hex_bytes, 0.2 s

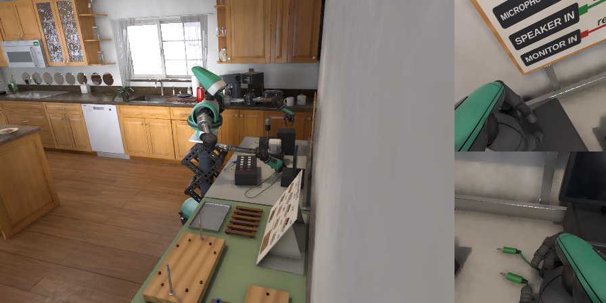R 329 874 1760, 24 84 48, 89 0 -45, 17, tips 17 22 106, 18 66 107, 6 43 74, -9 40 66, -22 39 60. L 455 665 2102, -4 98 -21, -99 -1 14, 7, tips 15 -30 125, 16 -60 126, 6 -43 74, -10 -40 66, -22 -40 59. Base. Camera 899, -1 38 92, 100 3 0

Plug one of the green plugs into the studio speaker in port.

7ED7FB80F800800800D8C80E8427FC80080080080080D809800800800800800800800800800800800800FFF7FA7D9800804834802800800800800800800800800800800800800
